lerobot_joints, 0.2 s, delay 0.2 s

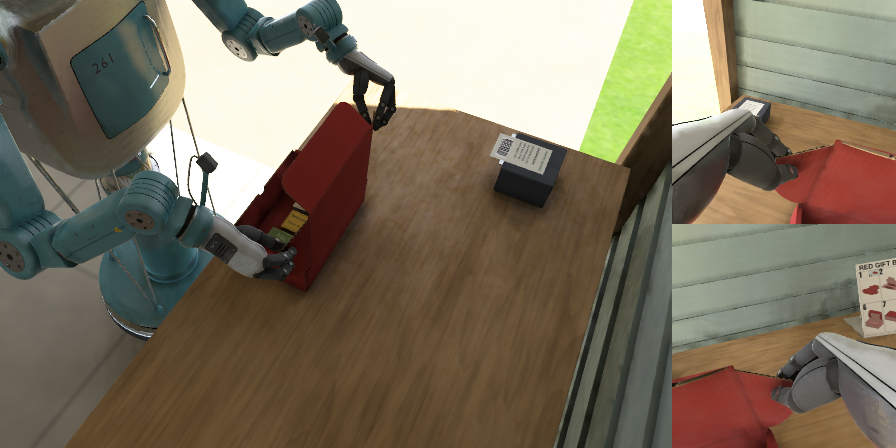R joints 29 22 -11 112 24 -72 72, 582 -192 977, 35 65 -67, 84 -53 -7, 0, tips 13 41 123, 20 52 125, 5 55 125. L joints 31 12 -13 108 18 -73 67, 592 135 975, 32 -67 -67, -87 -48 7, 0, tips 13 -38 124, 21 -49 125, 4 -52 125. Torso joints 312. Base. Camera 854 -567 1689, -26 52 -81, 90 43 0
{"right_j1.pos": 28.6, "right_j2.pos": 22.4, "right_j3.pos": -11.4, "right_j4.pos": 112.1, "right_j5.pos": 24.0, "right_j6.pos": -72.1, "right_j7.pos": 72.0, "right_grip.pos": 0, "right_thumb_x.pos": 13.2, "right_thumb_y.pos": 40.9, "right_thumb_z.pos": 123.1, "right_index_x.pos": 20.2, "right_index_y.pos": 52.0, "right_index_z.pos": 124.6, "right_middle_x.pos": 4.8, "right_middle_y.pos": 55.3, "right_middle_z.pos": 125.4, "left_j1.pos": 30.9, "left_j2.pos": 12.3, "left_j3.pos": -13.1, "left_j4.pos": 108.4, "left_j5.pos": 18.4, "left_j6.pos": -73.2, "left_j7.pos": 67.3, "left_grip.pos": 0, "left_thumb_x.pos": 13.3, "left_thumb_y.pos": -38.0, "left_thumb_z.pos": 123.9, "left_index_x.pos": 20.6, "left_index_y.pos": -48.8, "left_index_z.pos": 125.2, "left_middle_x.pos": 4.1, "left_middle_y.pos": -52.4, "left_middle_z.pos": 124.6, "t1.pos": 311.8, "forward.pos": 0.0, "left.pos": 0.0, "turn_left.pos": 0.0}

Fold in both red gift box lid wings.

{"right_j1.pos": 26.8, "right_j2.pos": 17.5, "right_j3.pos": -12.9, "right_j4.pos": 116.5, "right_j5.pos": 13.9, "right_j6.pos": -78.0, "right_j7.pos": 81.1, "right_grip.pos": 0, "right_thumb_x.pos": 19.2, "right_thumb_y.pos": 60.1, "right_thumb_z.pos": 115.1, "right_index_x.pos": 19.7, "right_index_y.pos": 39.6, "right_index_z.pos": 119.2, "right_middle_x.pos": 5.0, "right_middle_y.pos": 45.6, "right_middle_z.pos": 120.9, "left_j1.pos": 29.9, "left_j2.pos": 10.9, "left_j3.pos": -17.8, "left_j4.pos": 112.5, "left_j5.pos": 9.2, "left_j6.pos": -77.8, "left_j7.pos": 80.3, "left_grip.pos": 0, "left_thumb_x.pos": 17.6, "left_thumb_y.pos": -60.9, "left_thumb_z.pos": 114.4, "left_index_x.pos": 18.6, "left_index_y.pos": -32.2, "left_index_z.pos": 117.3, "left_middle_x.pos": 4.5, "left_middle_y.pos": -46.4, "left_middle_z.pos": 121.8, "t1.pos": 312.8, "forward.pos": 0.1, "left.pos": 0.1, "turn_left.pos": 0.0}
